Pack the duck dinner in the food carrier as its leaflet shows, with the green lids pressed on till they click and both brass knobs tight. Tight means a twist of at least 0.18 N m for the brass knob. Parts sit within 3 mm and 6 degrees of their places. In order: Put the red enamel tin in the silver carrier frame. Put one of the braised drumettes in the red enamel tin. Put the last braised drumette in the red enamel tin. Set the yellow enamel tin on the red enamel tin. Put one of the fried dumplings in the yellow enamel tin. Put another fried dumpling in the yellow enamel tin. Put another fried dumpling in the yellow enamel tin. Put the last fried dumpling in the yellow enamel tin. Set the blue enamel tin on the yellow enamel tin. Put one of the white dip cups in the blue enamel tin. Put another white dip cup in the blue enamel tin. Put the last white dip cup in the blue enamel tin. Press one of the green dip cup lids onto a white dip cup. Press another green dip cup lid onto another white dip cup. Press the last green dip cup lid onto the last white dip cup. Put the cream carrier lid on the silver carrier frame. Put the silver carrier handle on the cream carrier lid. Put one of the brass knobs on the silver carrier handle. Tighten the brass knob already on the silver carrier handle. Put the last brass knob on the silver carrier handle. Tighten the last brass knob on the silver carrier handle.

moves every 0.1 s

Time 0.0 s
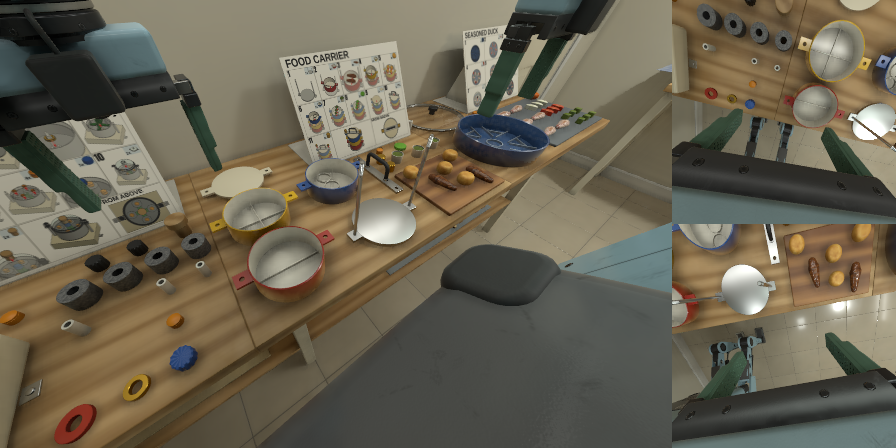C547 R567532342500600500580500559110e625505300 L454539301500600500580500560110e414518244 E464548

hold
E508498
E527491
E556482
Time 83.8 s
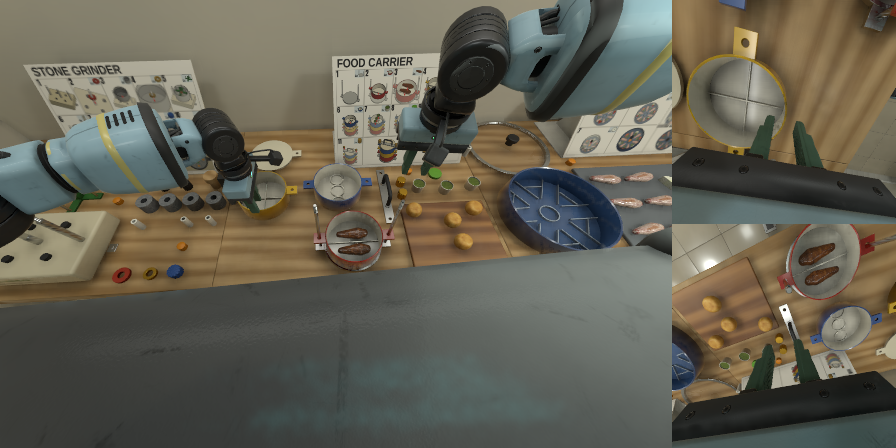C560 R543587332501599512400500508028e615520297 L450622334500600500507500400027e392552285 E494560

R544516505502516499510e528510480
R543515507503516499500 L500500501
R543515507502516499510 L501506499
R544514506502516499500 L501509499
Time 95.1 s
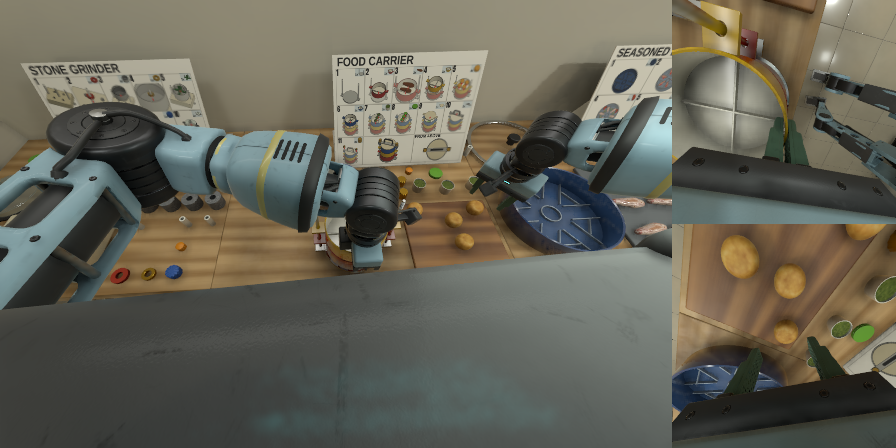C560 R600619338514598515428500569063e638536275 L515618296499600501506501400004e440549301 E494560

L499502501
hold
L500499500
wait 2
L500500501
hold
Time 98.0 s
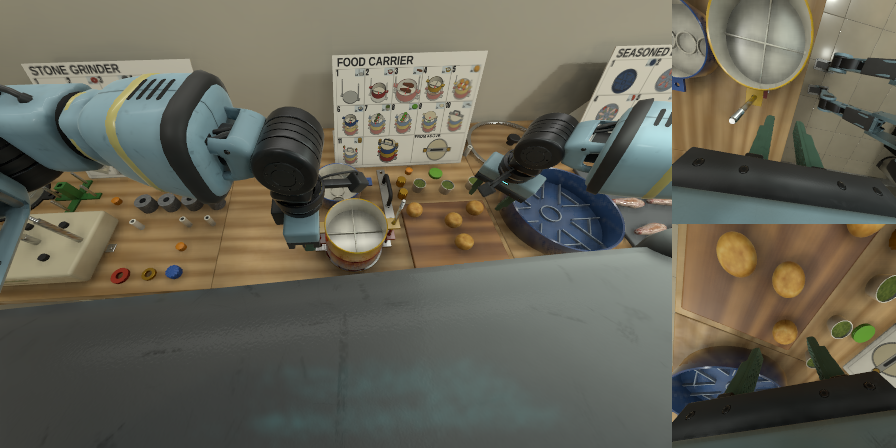C560 R601620339514598516428499569062e638536275 L490598298500600501506501400027e413537297 E494560

R500511502499500500495 L459502512
R500510502500500501500 L461499514
R500512501 L465502519
R500513501499500500500 L471506525
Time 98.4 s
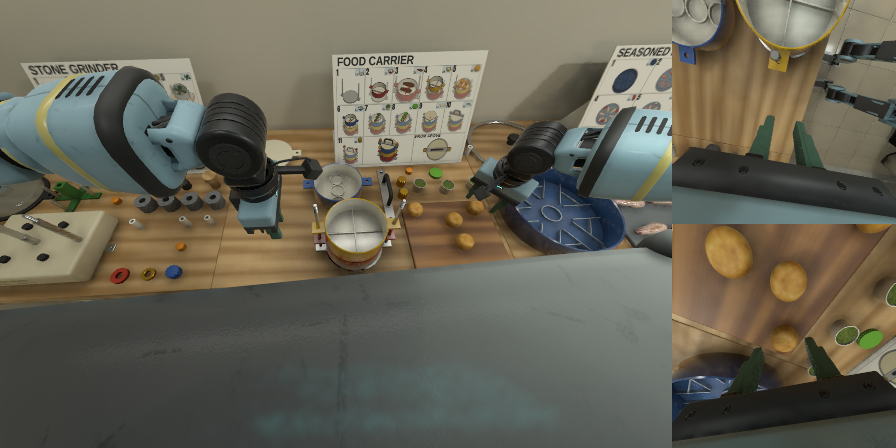C560 R601625339513598514428500569057e637538277 L472599306500600500506500400027e398538290 E494560

R500513502 L476509531
R501512503e498509502 L480510535e493503495
R501512502500500500503 L482510534e497502498
R502512501 L483508531e498502499
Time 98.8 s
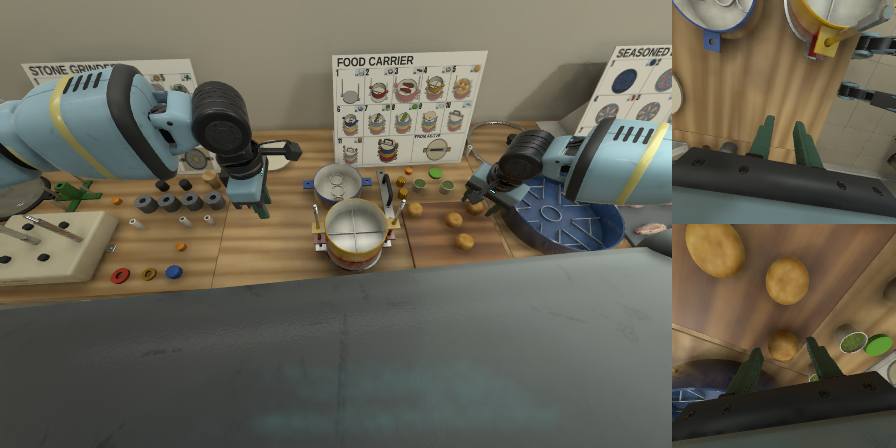C560 R601631340513598513428500569060e636541279 L463603320500600500506500400027e394539287 E494560

R501510501500500500496 L486507525
R501505502501500501495 L491503519
R500503501 L496502510
R501501500500500500500
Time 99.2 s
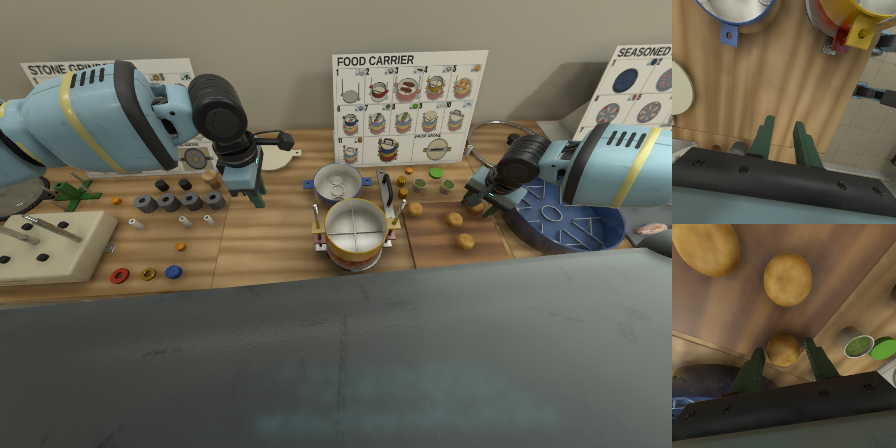C560 R601633340513598514428499569055e636542279 L460605327500600500506500400027e394540287 E494560

R500500500 L500500500
hold
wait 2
R500500500500500500496
hold
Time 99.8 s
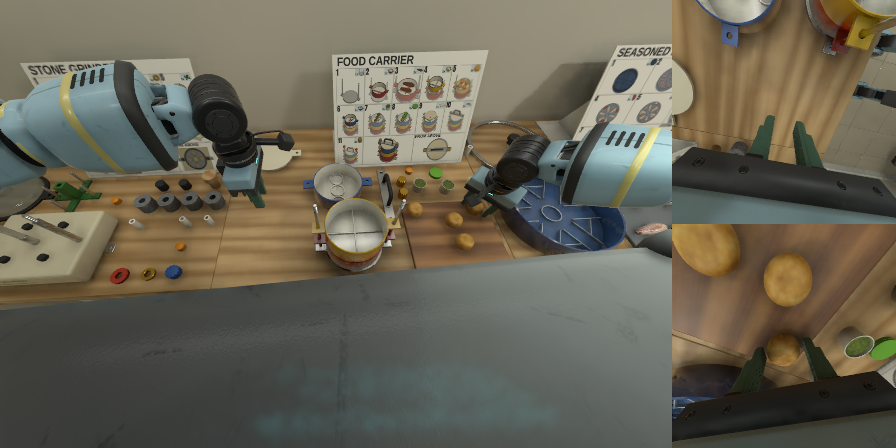C560 R601633341513598514428500569052e635542279 L460605327500600500506500400027e394541287 E494560

R500500500500500500496
hold
R501500500500500500496
hold
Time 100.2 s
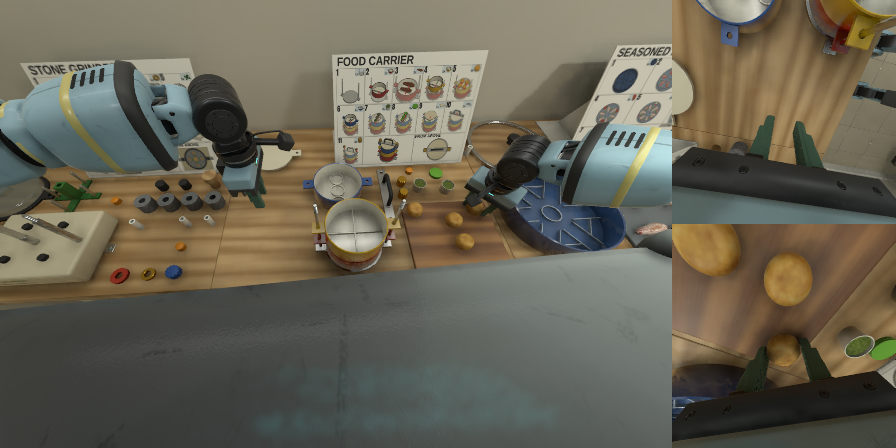C560 R602633341513598514428500569044e636542279 L460605327500600500506500400027e394541287 E494560

R500500500500500500496
hold
R500500500500500500496
hold
R500500500500500500496
R500500500500500500505
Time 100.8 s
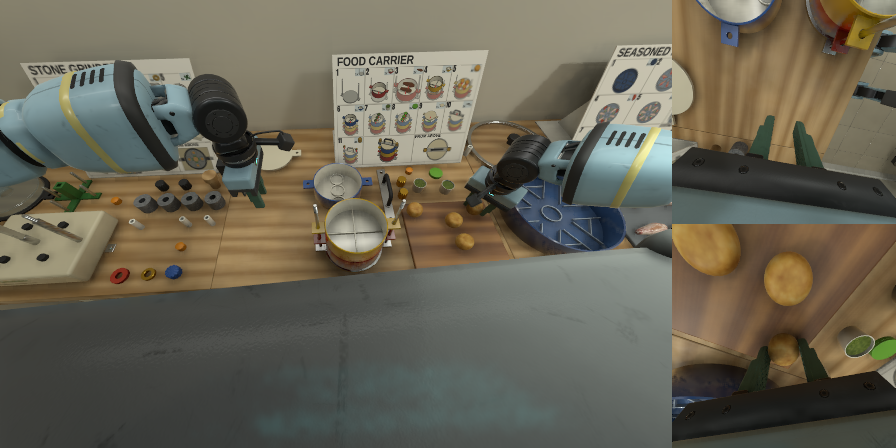C560 R602633341513598514428500569040e636542279 L460605327500600500506500400027e394541287 E494560

hold
R500500500500500500505
hold
R500500500500500500505
hold
R500500500500500500509
R500500500500500500509
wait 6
R500500500500500500514
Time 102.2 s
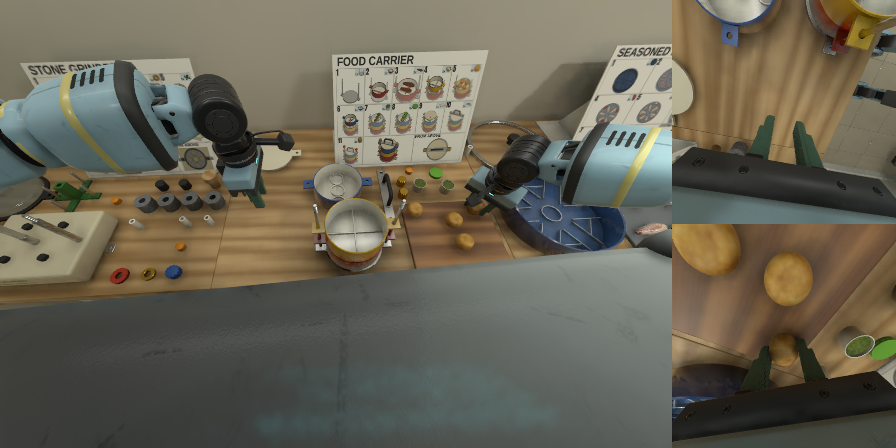C560 R602633341513598514428500569036e636542279 L460605327500600500506500400027e394541287 E494560

R500500500500500500504
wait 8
R500500500500500500497
R500500500500500500496
R500500500500500500508
hold
R500500500500500500508
hold
hold
hold
hold
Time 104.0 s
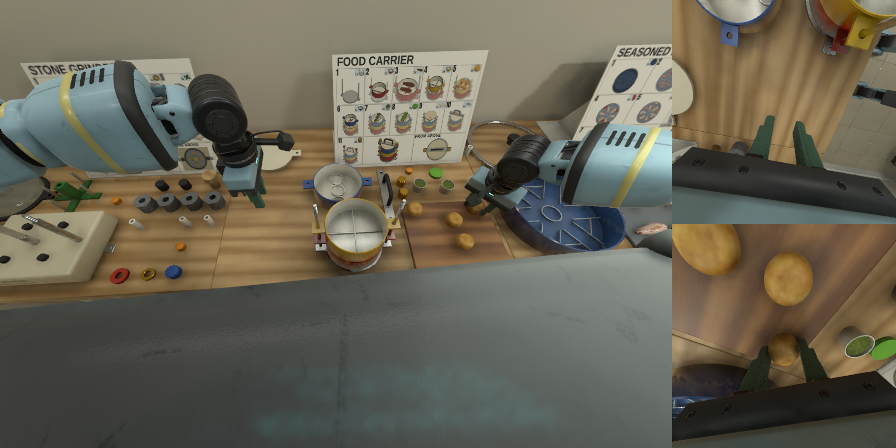C560 R601633341513598514428500569038e636542279 L460605327500600500506500400027e394541287 E494560

hold
R500493500
R501484500
R500472500
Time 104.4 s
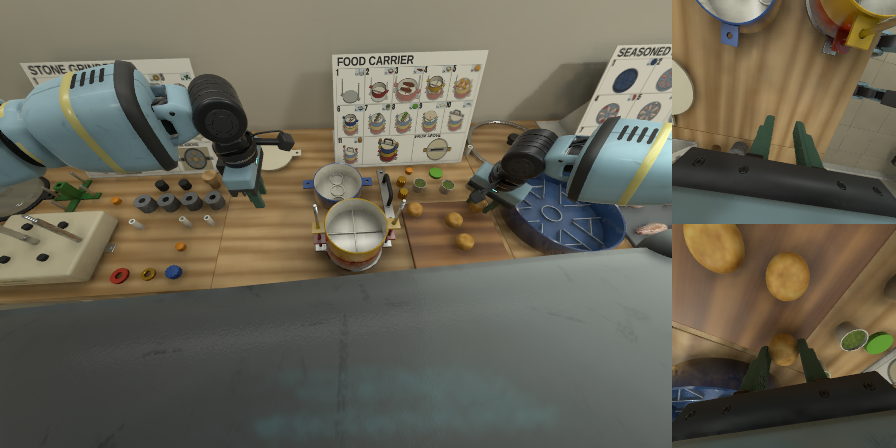C560 R602628341513598514428499569038e636541278 L460605327500600500506500400027e394540287 E494560

R498463500e505487492
R489461498e502485496
R479463496
R472467494
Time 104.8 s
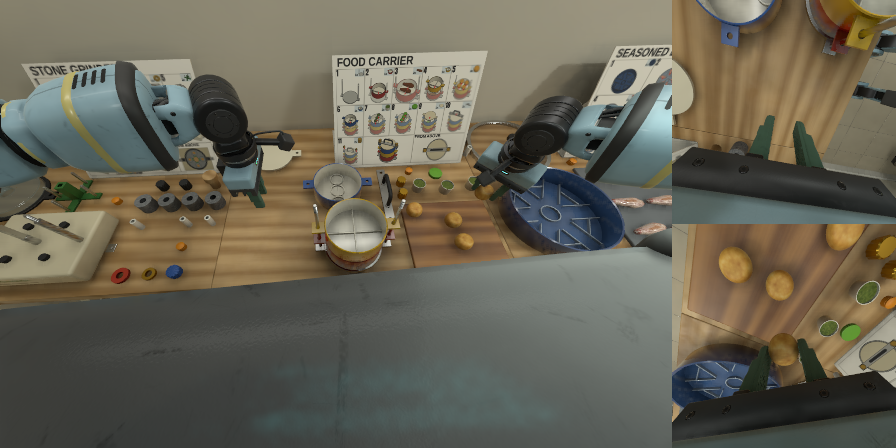C560 R596612340513598514428499569038e637536276 L460605327500600500506500400027e394541287 E494560

R468470492
R467469492
R468469493
R468469493e488484514
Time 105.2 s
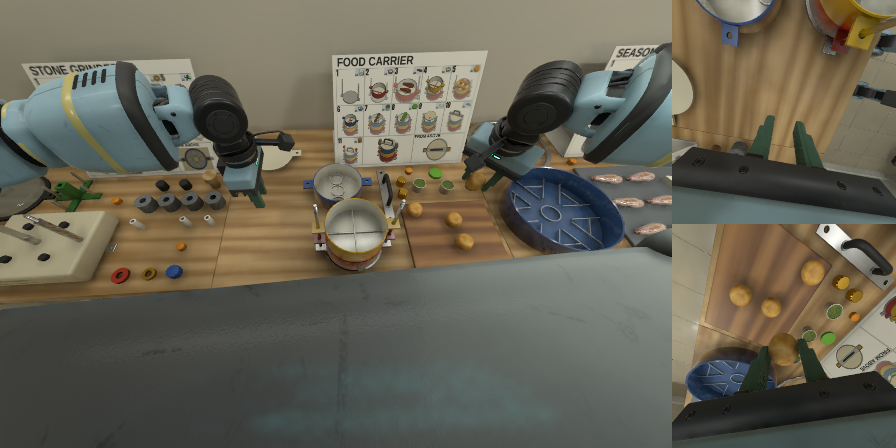C560 R582599336513598514428499569038e634532280 L460605327500600500506500400027e394541287 E494560

R467469491
R468470490
R468472491
R465479489
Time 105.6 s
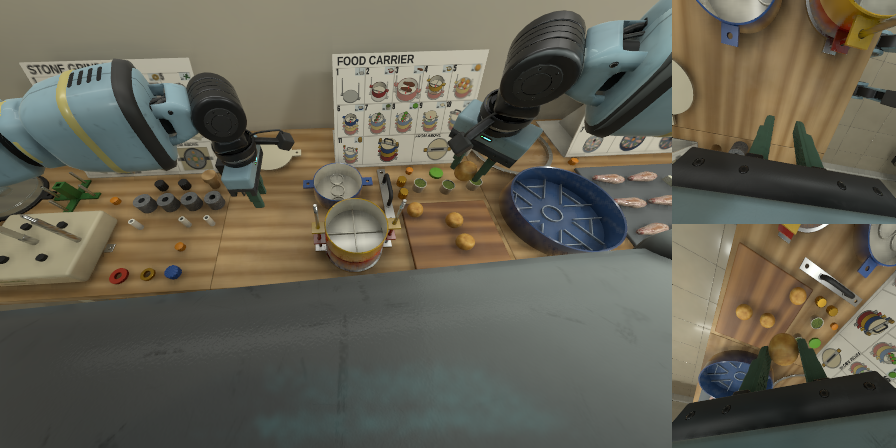C560 R568586331513598514428499569038e628524286 L460604326500600500506500400027e394540287 E494560

R460484488
R457489488e472485522
R457492488e469485522
R457492488e468487521
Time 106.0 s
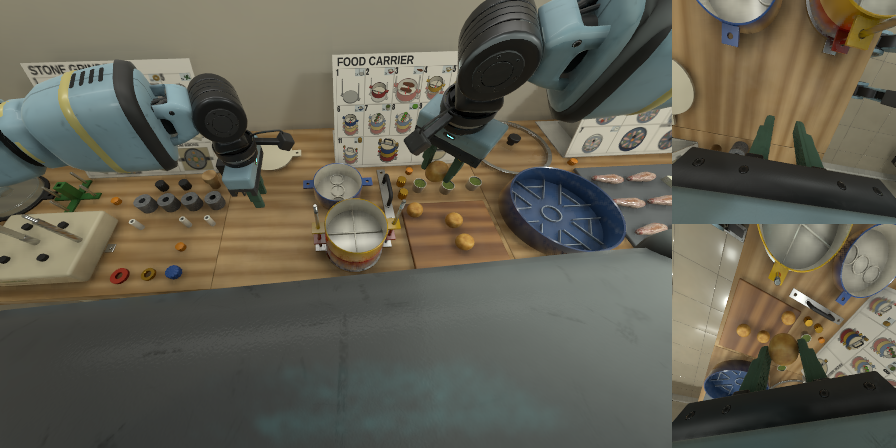C560 R551582327513598514428500569038e617518295 L460604327500600500506500400027e394540287 E494560

R458492488e467489520
R458494489e465490519
R458500491e462494518
R458509494e461499518
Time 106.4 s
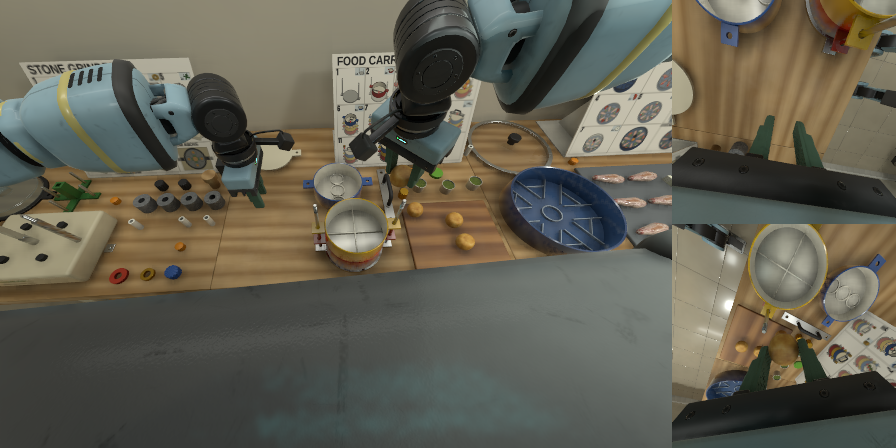C560 R533579322513598514428500569038e601514303 L460604326500600500506500400027e394540287 E494560

R462515497
R475526499
R489538499
R498539500
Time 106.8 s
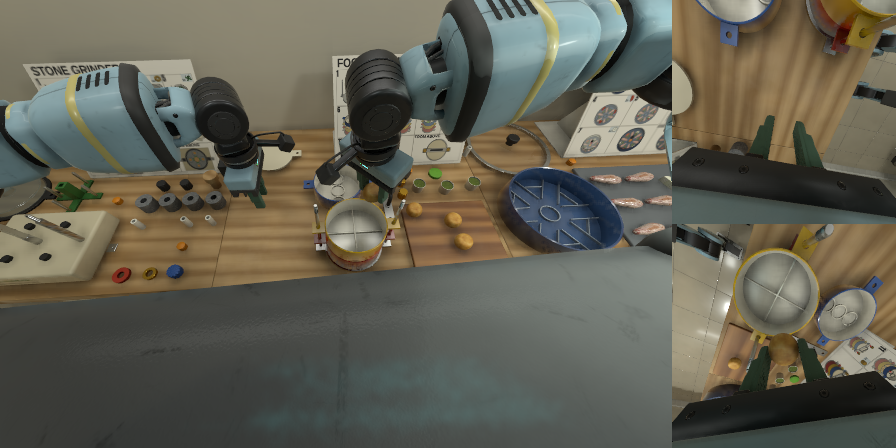C560 R522594322513598514428500569038e590520310 L460606327500600500506500400027e394541288 E494560

R501537500e496518506
R501530500e496513504
R500521500
R499508501
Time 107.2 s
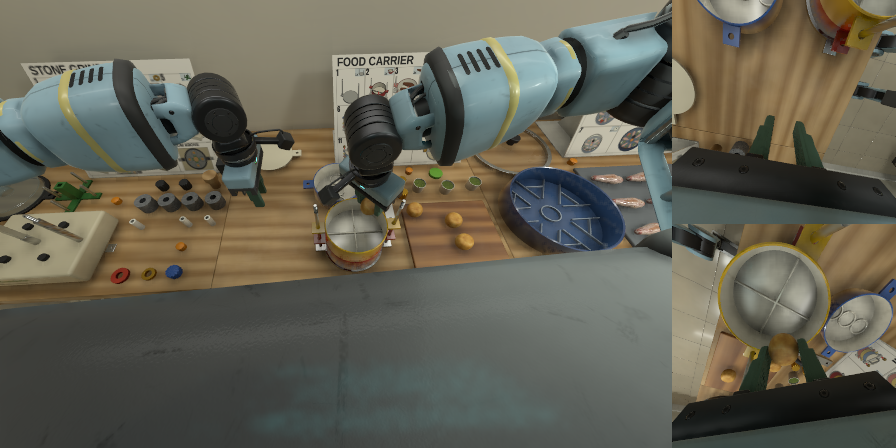C560 R522604321513598514428500569038e588526311 L460604327500600500506501400027e394540287 E494560

R500506499
hold
hold
R499503500
R497508500
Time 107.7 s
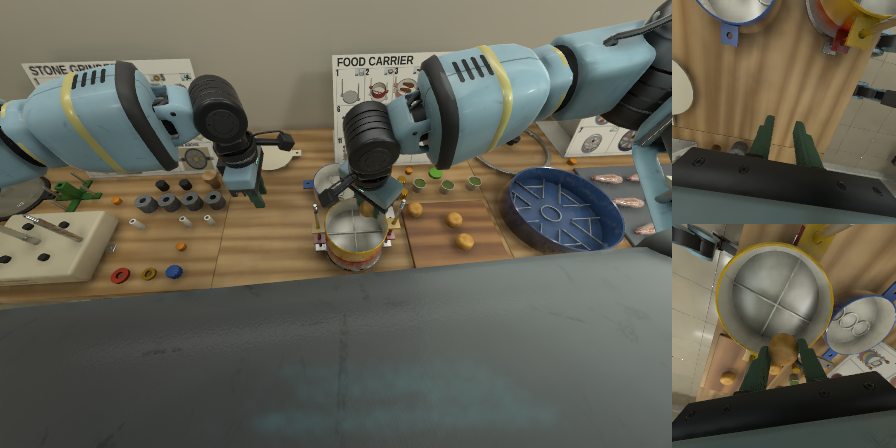C560 R521606321513598514428500569038e587527312 L460605327500600500506500400027e394541287 E494560

R496512500
R497515499
R499516499
R500516500
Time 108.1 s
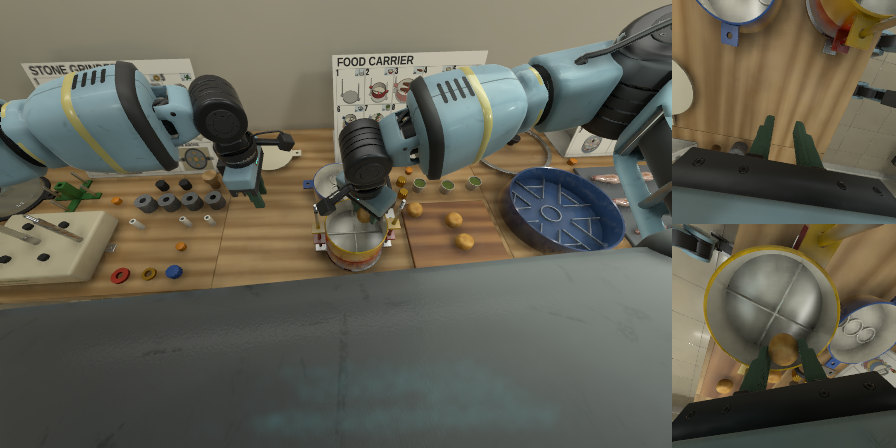C560 R520612321513598514428500569038e586531313 L460605327500600500506500400027e394541287 E494560

R500515500
R500513500
R500510500
R500507500
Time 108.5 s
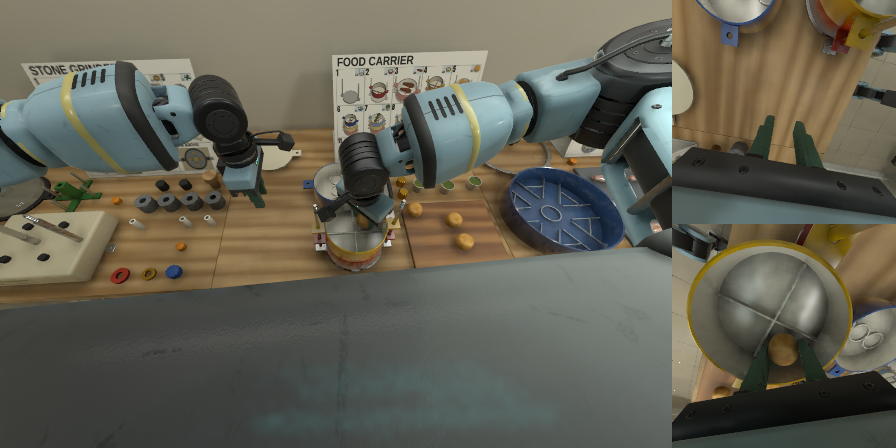C560 R520618321513598514428500569038e585535313 L460605327500600500506500400027e394541287 E494560

R500503500
R500501500
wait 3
R501501500
R501502500
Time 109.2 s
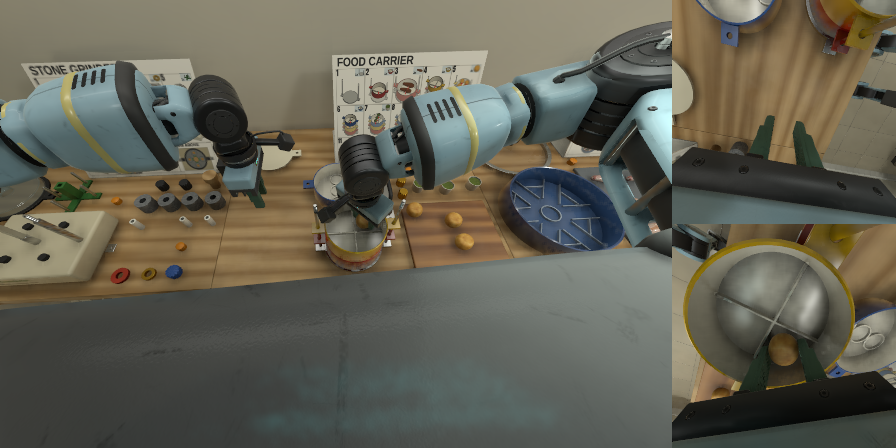C560 R520618321513598514428500569038e585535313 L460605327500600500506500400027e394541287 E494560

R501503500
R500503501
R500502501
R500500500
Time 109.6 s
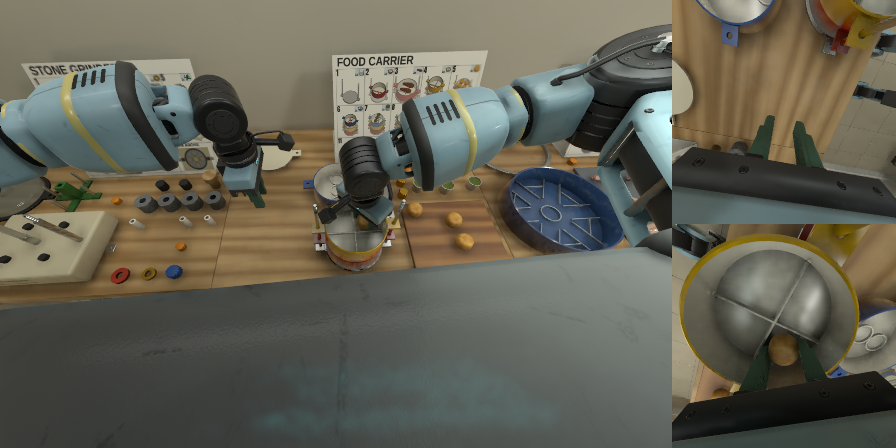C560 R521619321513598514428500569038e585536313 L460605327500600500506500400027e394541287 E494560

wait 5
R500500500500500500515
R500500500500500500510
hold
hold
hold
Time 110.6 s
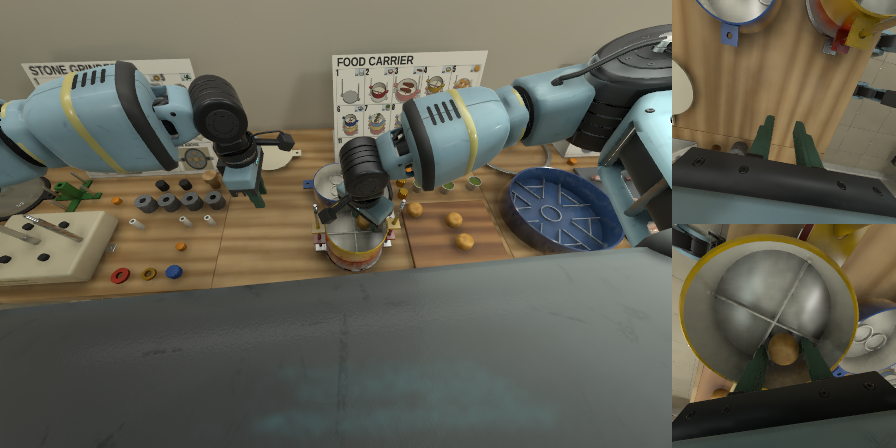C560 R521619321513598514428500569048e585536313 L460605327500600500506500400027e394541287 E494560

hold
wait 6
R501497500
R501494500
R500489500
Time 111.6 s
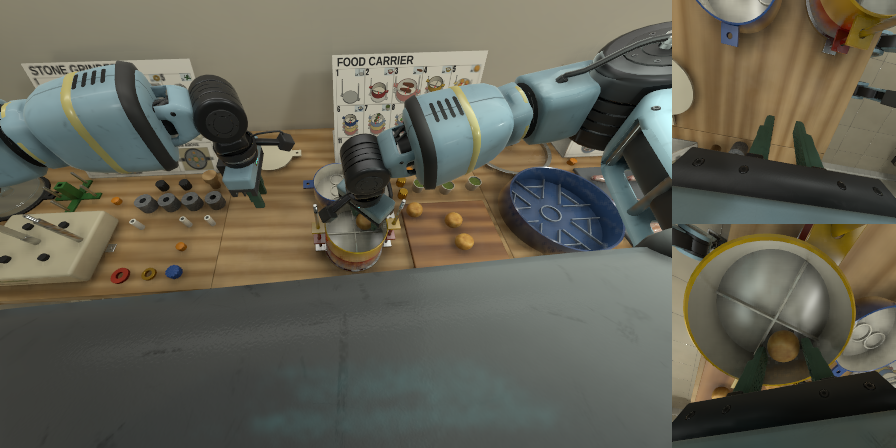C560 R521617321513598514428500569048e585535313 L460605327500600500506500400027e394541287 E494560

R500485500
R500481500
R499478500
R500477500
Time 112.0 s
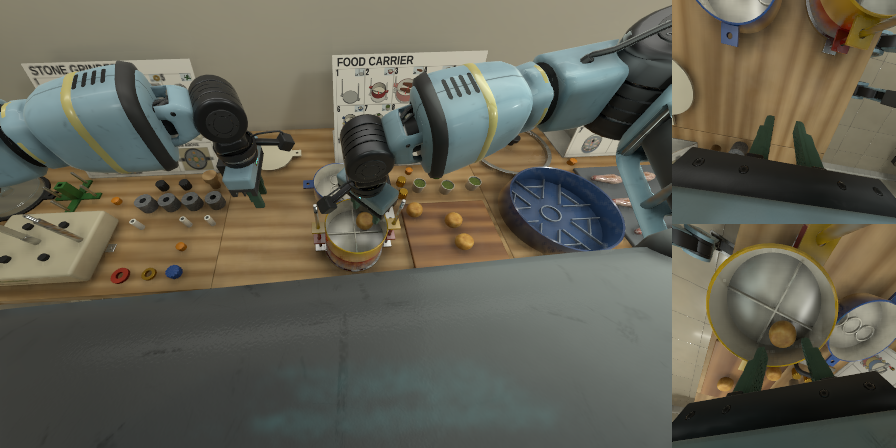C560 R521609321513598514428499569048e586531312 L460605327500600500506500400027e394541287 E494560

R500479501
R500487501
hold
hold
hold
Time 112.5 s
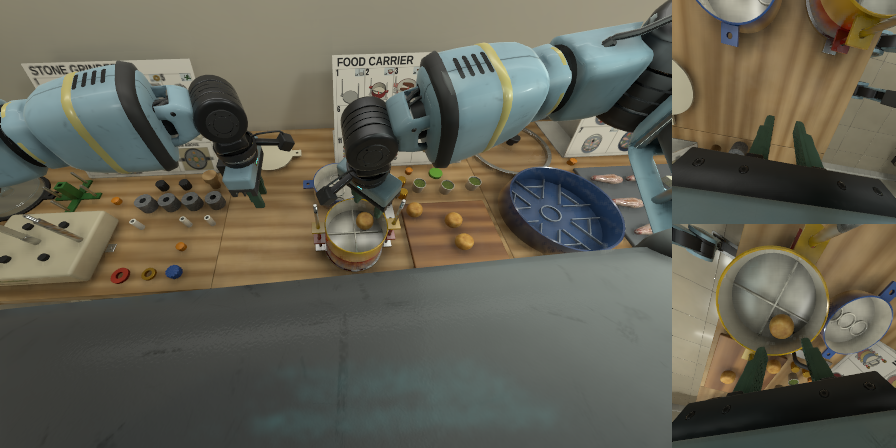C560 R521604322513598514428500569048e587528312 L460605327500600500506500400027e394541287 E494560

R500493499500500500504
R500484499
R501474500e503483496
R503468501500500500503e505480494
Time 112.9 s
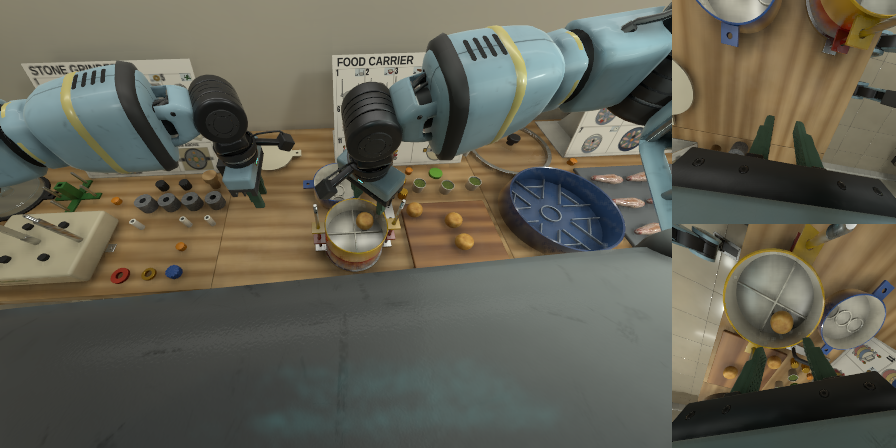C560 R521600321513598514428500569052e588524311 L460605327500600500506500400027e394541287 E494560

R504464501e507480493
R506466502499501500500e509483493
R514477506497501502500e518493492
R523486513496500504500e528500489
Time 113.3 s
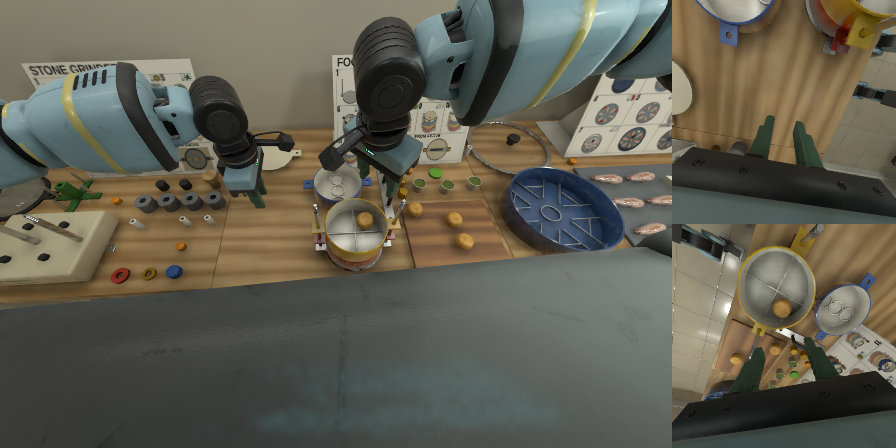C560 R524584323512599512428500570055e594518308 L460605327500600500506500400027e394541287 E494560

R530496517495500505500
R533501518494500505500
R534504520494500505500
R534501522495500505500
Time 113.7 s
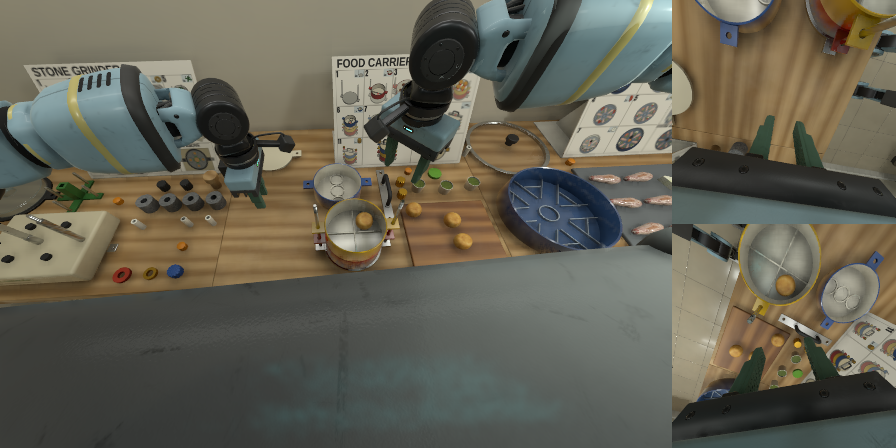C560 R536585330505600505428500570055e608523303 L460606328500600500506500400027e394541288 E494560

R534501520495500505500
R533503517495500505500
R528513511495500505500e517510490
R521525507495500505500e513513493
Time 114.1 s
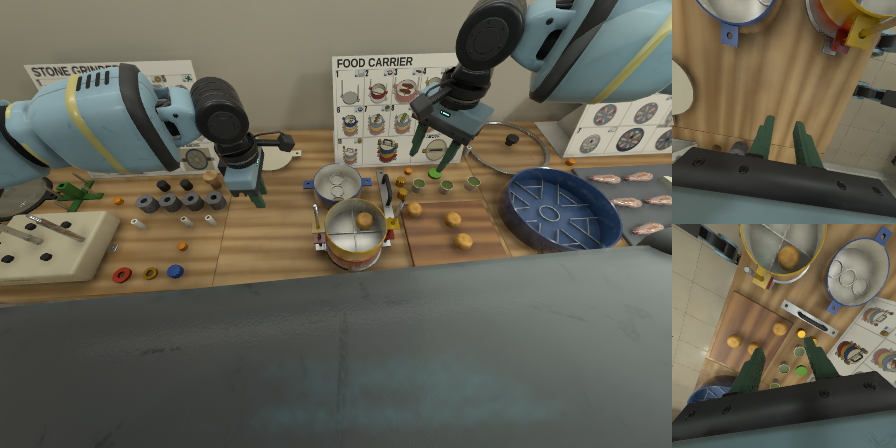C560 R551587338496600496428500570055e617527297 L460605327500600500506500400027e394541288 E494560

R516532506495500505500e509517496
R514534506495500505500
R512537504495500505500
R510537502496500504500
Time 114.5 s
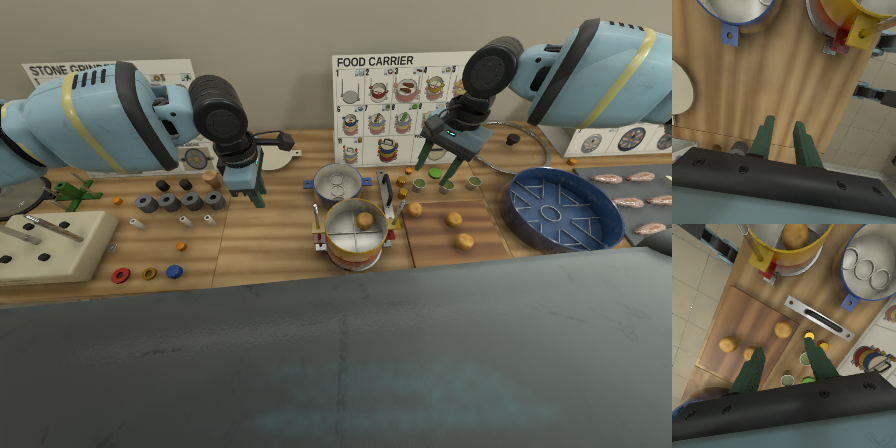C560 R557599340489599489428500570055e620535296 L460605327500600500506500400027e394541287 E494560

R507536501498500502500
R505535501e498513502
R502529500e497509503
R500520500
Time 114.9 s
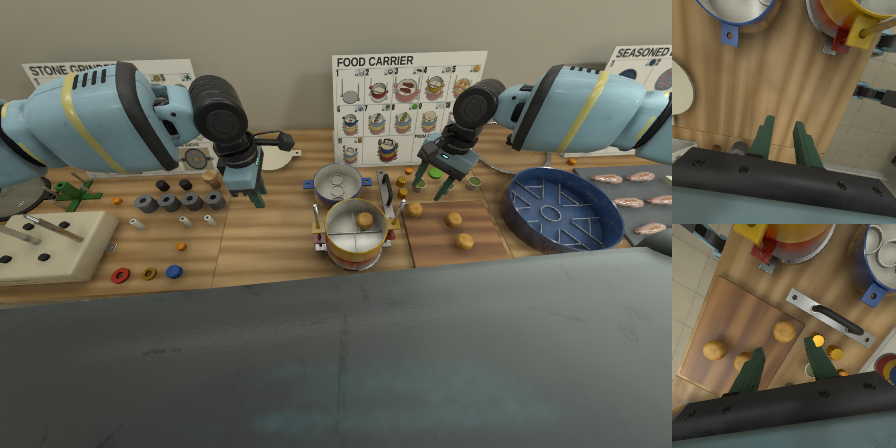C560 R560616341487598486428500570055e620541296 L460605327500600500506500400027e394541287 E494560

R499511499
hold
hold
hold
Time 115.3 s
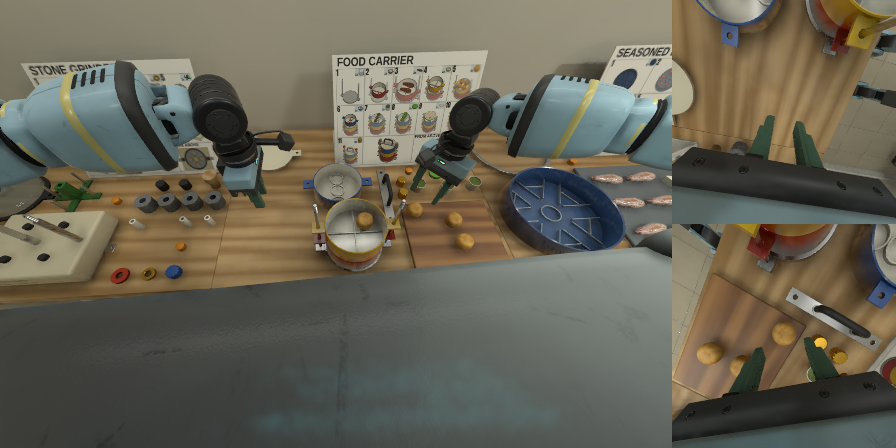C560 R560618340487598486428500570055e620542296 L460605327500600500506500400027e394541287 E494560

R499505500
R498510499
R497517498
R497521498
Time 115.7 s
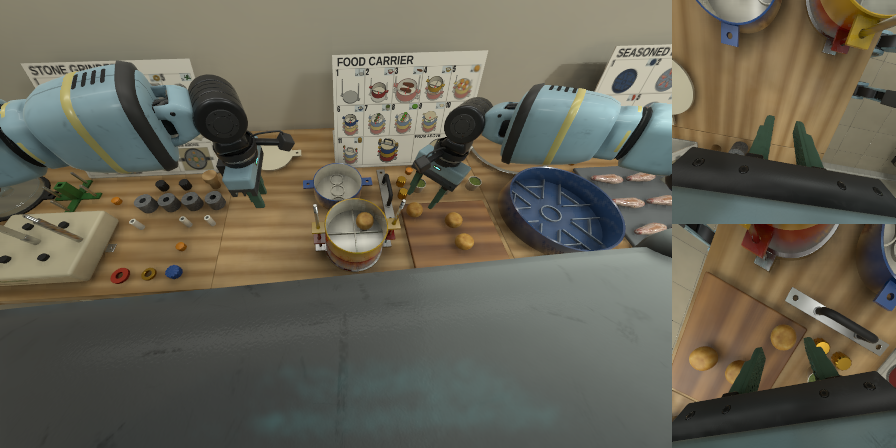C560 R559624340487598486428500569055e619544297 L460605327500600500506500400027e394541287 E494560

R497524497
R498524497
R498519497
R498512498
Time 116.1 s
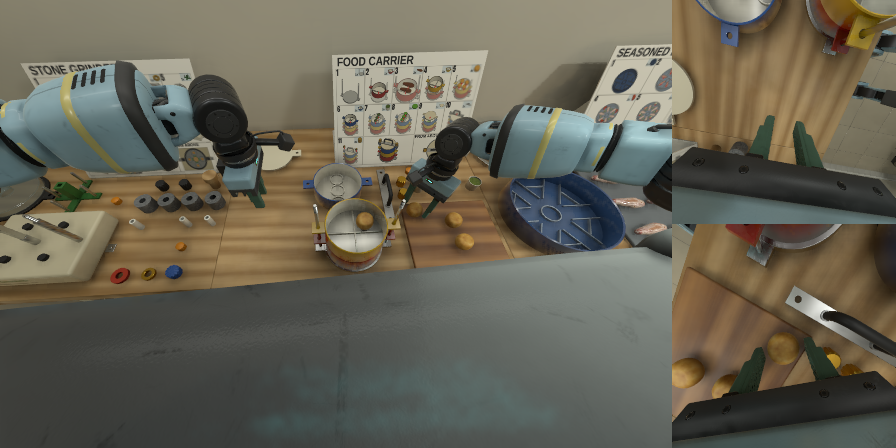C560 R558633339487598486428500570055e617548298 L460605327500600500506500400027e394541287 E494560

R499506499
hold
hold
R500500500500500500497
R500500500500500500496
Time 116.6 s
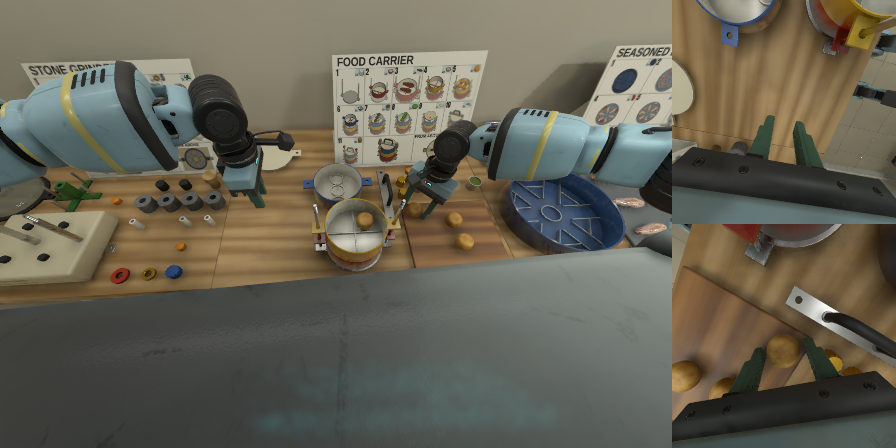C560 R558634338487598486428500570052e617549298 L460605327500600500506500400027e394541287 E494560

hold
R500500500500500500497
hold
R500500500500500500497
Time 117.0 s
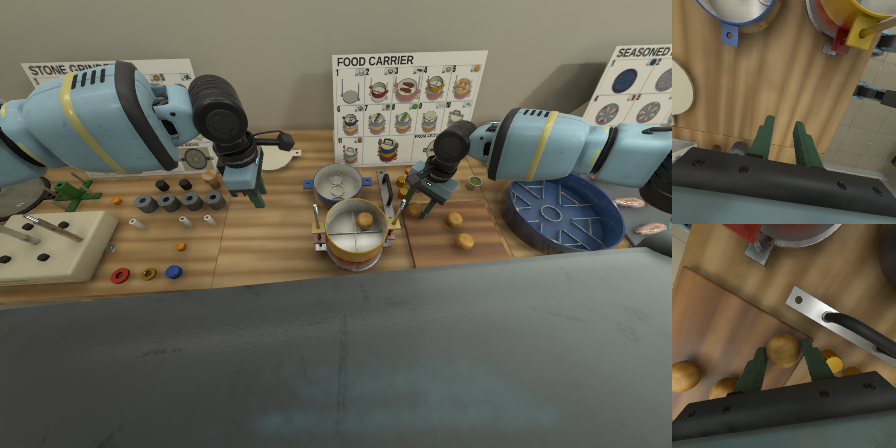C560 R558634338487598486428500570048e617549298 L460605327500600500506500400027e394541287 E494560

hold
R500500500500500500497
hold
R500500500500500500497
hold
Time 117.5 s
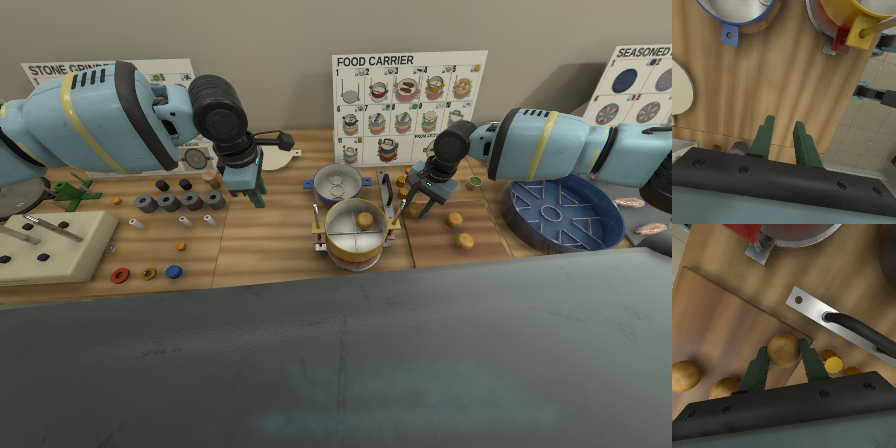C560 R558634338487598486428500569040e617549298 L460605327500600500506500400027e394541287 E494560

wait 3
R500500500500501500497
R500500500500501500496
R500500500500500500508
hold
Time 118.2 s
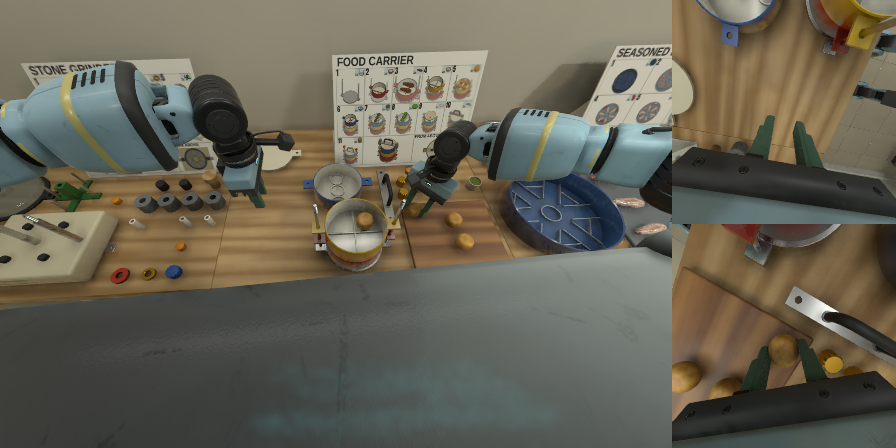C560 R558634338487598486428500570038e617549298 L460605327500600500506500400027e394541287 E494560

hold
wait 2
R500493500e501493500
R501484500
R500473499
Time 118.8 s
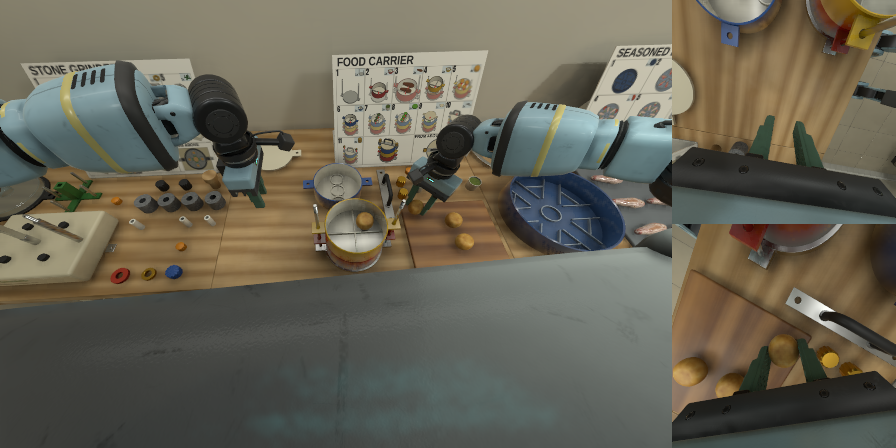C560 R558629338487598486429500570038e618547298 L460605327500600500506500400027e394541287 E494560

R499465498499500500500
R498460497
R497459497e505480496
R496458497
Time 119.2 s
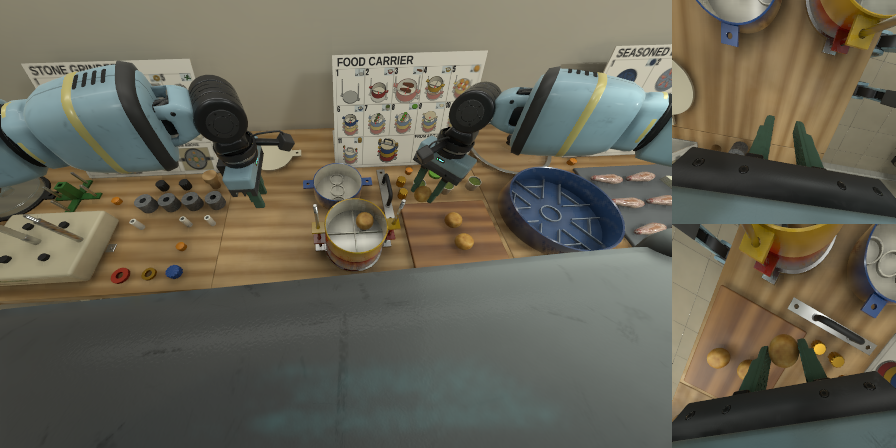C560 R557612337487598486429500570038e620540296 L460605327500600500506500400027e394541287 E494560

R495457498
R495458498
R494457499
R494457499e499481499
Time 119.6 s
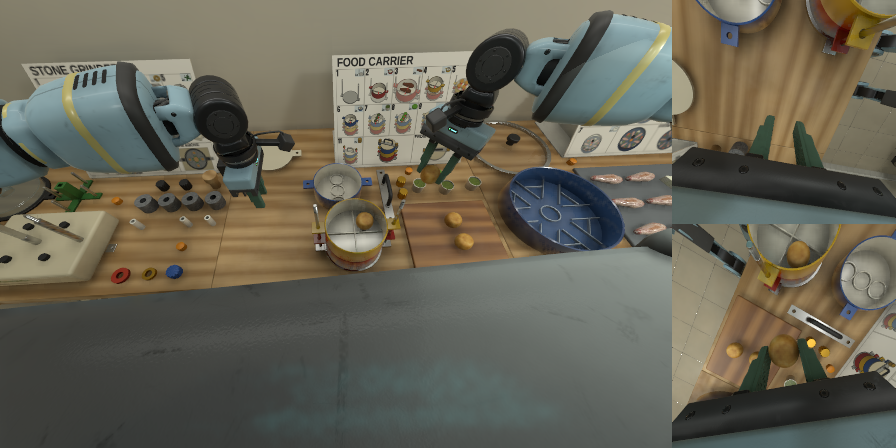C560 R555593337487598486429500570038e621533295 L460605327500600500506500400027e394541287 E494560

R494459496e498480499
R490468488
R485479479
R481490471
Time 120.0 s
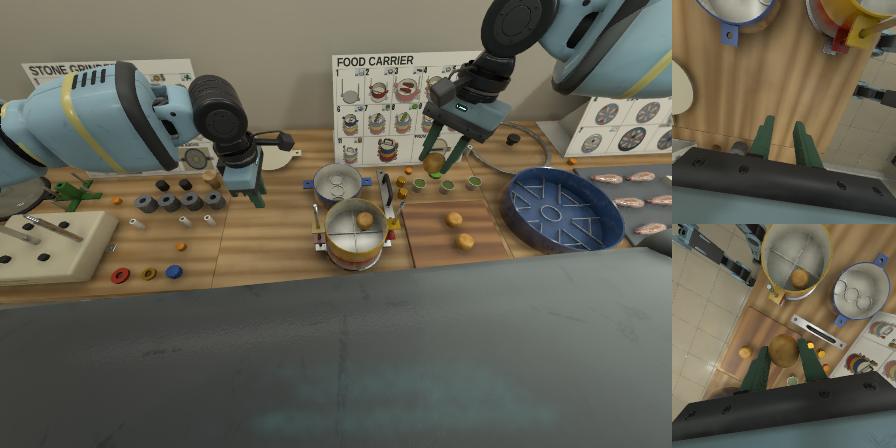C560 R551582332487598486429501570038e620527294 L460605327500600500506500400027e394541287 E494560

R478495468
R476497465500500501500e497494501
R476498464e495493502
R474499466e490493506
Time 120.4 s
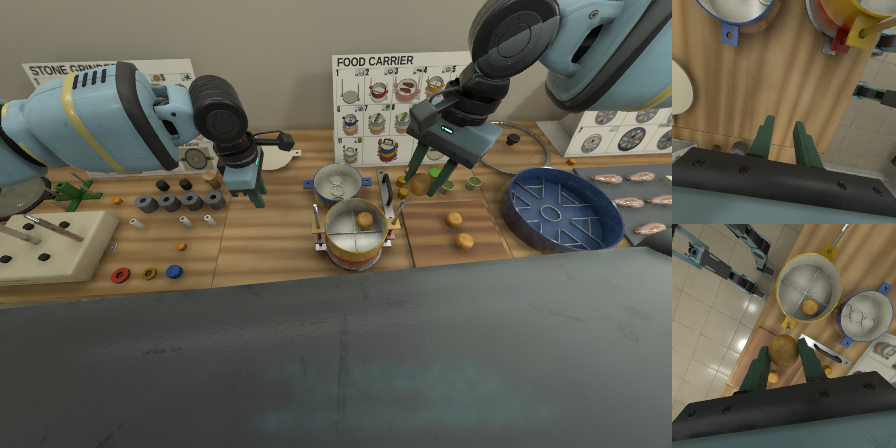C560 R539580315487598486429500570038e619525295 L460605327500600500506500400027e394541288 E494560

R470500472
R464504483
R459505492
R457505495e462495521
